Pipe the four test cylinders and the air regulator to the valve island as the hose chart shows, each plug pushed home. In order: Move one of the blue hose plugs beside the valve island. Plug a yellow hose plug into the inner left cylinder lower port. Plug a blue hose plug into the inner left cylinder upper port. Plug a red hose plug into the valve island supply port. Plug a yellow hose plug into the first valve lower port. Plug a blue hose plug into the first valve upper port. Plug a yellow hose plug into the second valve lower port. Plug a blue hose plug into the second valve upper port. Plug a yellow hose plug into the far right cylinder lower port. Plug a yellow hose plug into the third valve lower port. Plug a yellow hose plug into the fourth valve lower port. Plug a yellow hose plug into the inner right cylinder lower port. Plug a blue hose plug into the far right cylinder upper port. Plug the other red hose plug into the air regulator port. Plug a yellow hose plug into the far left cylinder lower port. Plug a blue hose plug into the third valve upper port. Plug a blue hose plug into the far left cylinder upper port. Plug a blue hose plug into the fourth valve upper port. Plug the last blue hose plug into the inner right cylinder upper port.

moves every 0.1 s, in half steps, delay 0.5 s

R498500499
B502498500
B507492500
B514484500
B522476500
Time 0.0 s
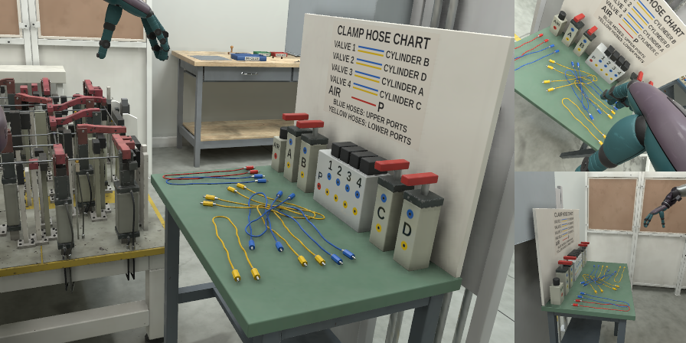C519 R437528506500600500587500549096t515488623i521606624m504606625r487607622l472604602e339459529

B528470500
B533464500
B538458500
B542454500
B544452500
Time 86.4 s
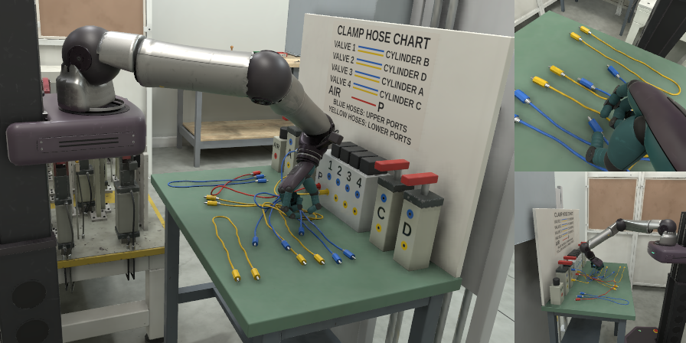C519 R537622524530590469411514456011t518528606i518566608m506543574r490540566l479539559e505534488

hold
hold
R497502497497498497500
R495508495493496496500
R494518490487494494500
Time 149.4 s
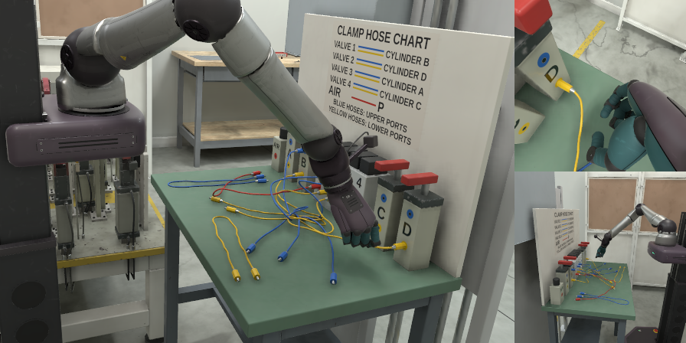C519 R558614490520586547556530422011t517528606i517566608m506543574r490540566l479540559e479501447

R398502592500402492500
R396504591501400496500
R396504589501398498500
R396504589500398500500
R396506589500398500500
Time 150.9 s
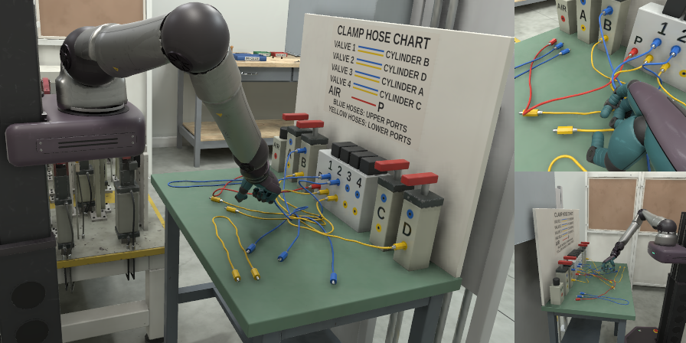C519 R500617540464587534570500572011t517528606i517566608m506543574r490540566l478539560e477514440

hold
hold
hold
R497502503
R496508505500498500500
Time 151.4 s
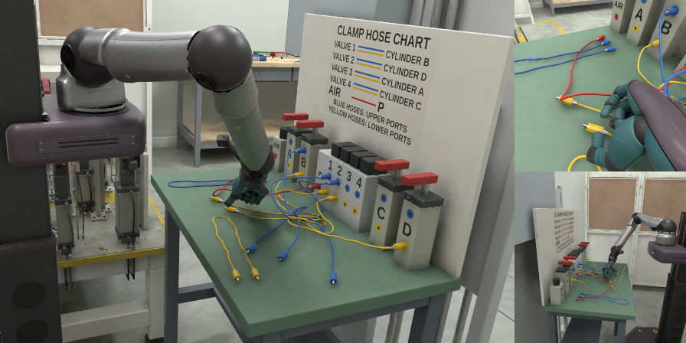C519 R492624546455586523547500589011t517528606i517566608m506543574r490540566l478539560e485521447

R493518510501498502500
R492526512501496502500
R493530510
R496530507
R497524503
R498518501
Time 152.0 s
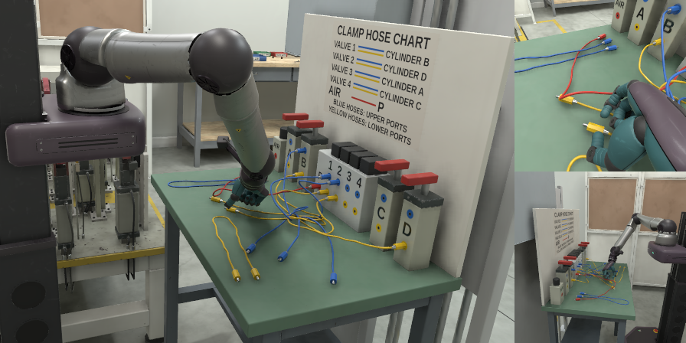C519 R492625547455586523546500589011t517528606i517566608m506543574r490540566l478539560e486522447

hold
hold
hold
hold
Rt501505500i501495500
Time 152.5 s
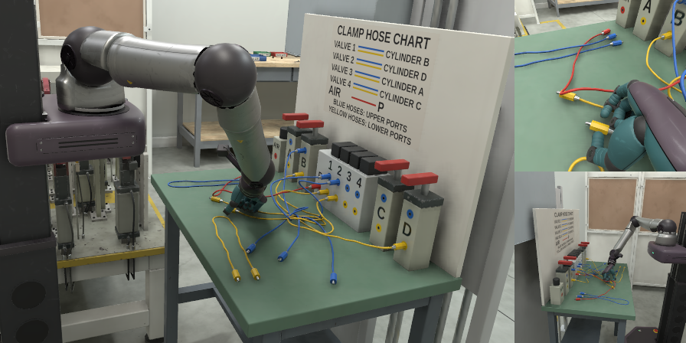C519 R491631548454586523544500590011t517528606i517566608m506543574r490540566l478539560e487529449

hold
Ri501494500
Ri501494500
Ri501495500
Rt499500500i500499499
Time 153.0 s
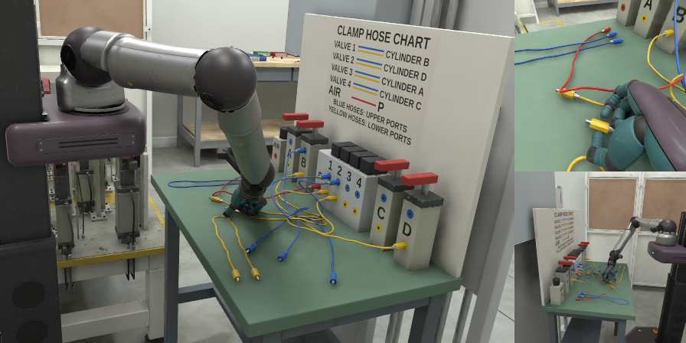C519 R492632548454586523545500590010t517529606i517565608m506543574r490540566l478539560e487529449

Rt501510494i502488493m500500499r500500498l501500498
Rt502521487i504479485m500500497r500500497l501500497
R498498499t504527482i506475480
R498492499i505475480m500500497r500500497l501500497
R498484499500502500500t504527482m500500497r500500497
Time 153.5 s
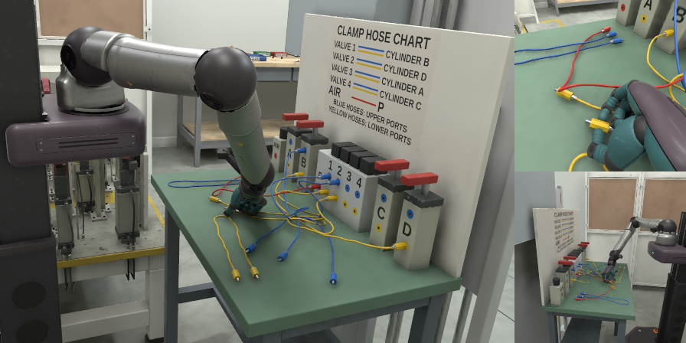C519 R492632548454586523545500590003t518532607i519558609m506543574r490540566l478539560e487529449

R499468498500510500500t503523485i505477483m500500497l501500498
R503452497500524500500t502519489i504480487m500500497r500500497l500500498
R515438492500542500500t502515491i504483490m500500497l500500498
R528432487502558501500t502513492i503485491m500500497r500501497l500500498
R547436482502572501500m500500497r500501497l500501498
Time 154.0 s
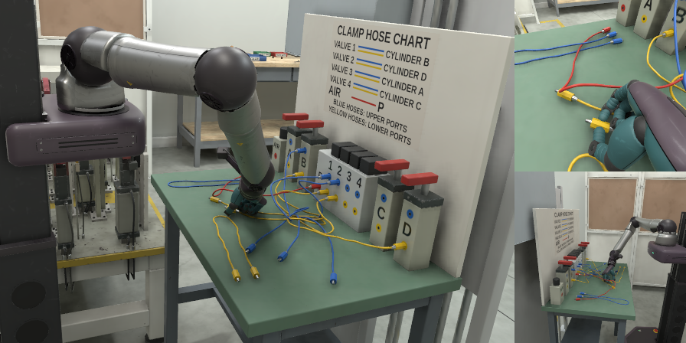C519 R491631548454586523545500589001t518535606i518557608m506544570r490540562l479539556e487528449

R558444479500580500500
R567452475500584500500t501514492m500501498r500501498l500501499
R572458474500586500500t502517490i504483488l500501499e483468493
R574464473501588498500t502520488i504480486m500501499r500502499l500501499
R574468473500588500500t502522486i505478484l500501499
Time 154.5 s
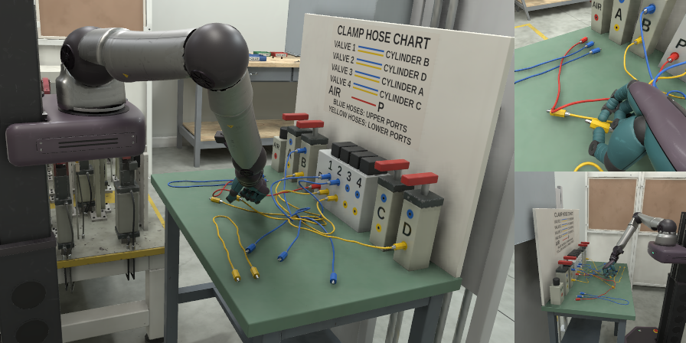C519 R496620547462585536569500573001t518534606i518557609m506544565r490540558l479539553e482518444

R576470473500588500500t503525483i506476481
R576472473500588500500t504527481i506474479r499501500
R578474474498588499500i507474478e538506542
R577476476499588502500
R579480476501586511500
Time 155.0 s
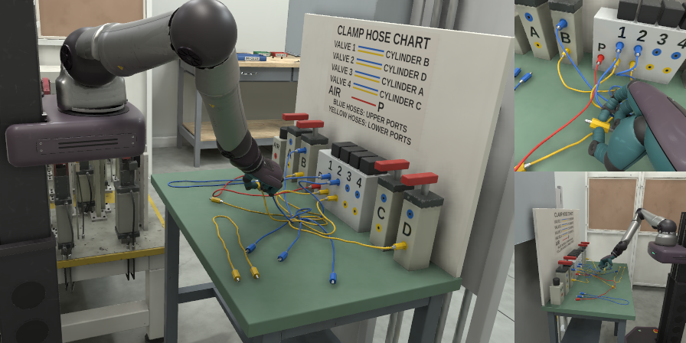C519 R512611543489585551598500520001t518534606i519557609m506545563r490542556l478541551e479511443

R579484476507582521500e535502547
R583490479514578531500e526502534
R581500485524572540500e517512519
R579516493533566545500e516530511
R572532503542558545500
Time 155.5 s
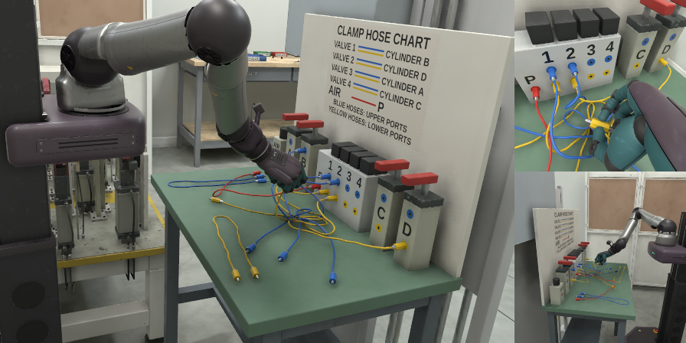C519 R527606537517585549594501466001t518535606i518557609m506545563r490543556l478542551e484511448

R560548515543550539500
R547560524541542532500
R534564526531532523500
R525558523523522515500
R516544519512512508500
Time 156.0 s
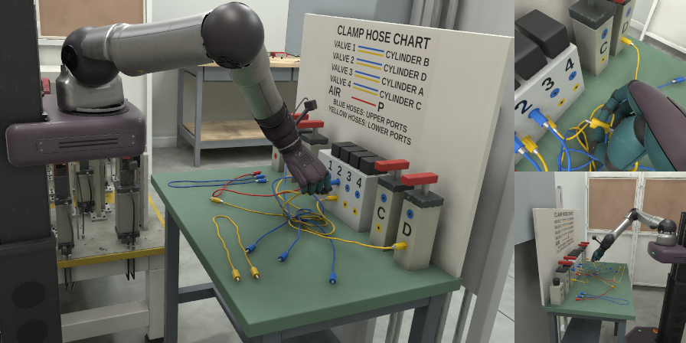C519 R544607534522583551561529426001t518535606i518557609m506545563r490543556l478542551e489513455

R509528513
R502514507
hold
hold
hold
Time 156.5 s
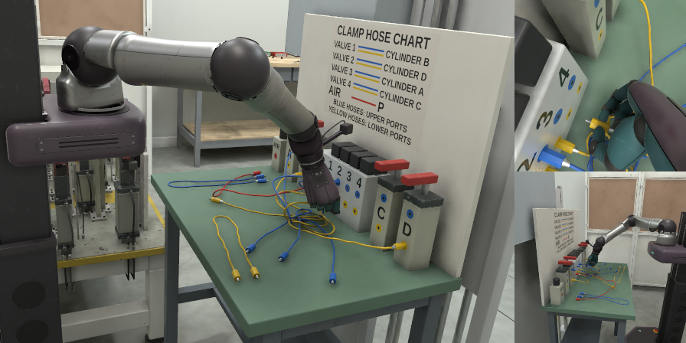C519 R554619539521573565533557425001t518535606i518557609m506545563r490543556l478542551e493528457

R509500505499500504500
R519498507496500505500
R524498511496500505500
R520498510e510510517
R516498509499500502500
R512498508
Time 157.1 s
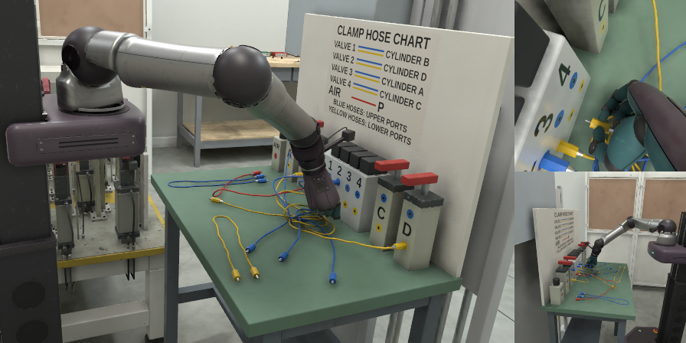C519 R554621540522573565532557425001t518535606i518557609m506545563r490543556l478542551e494529458

R510498507
R511496505
hold
hold
hold
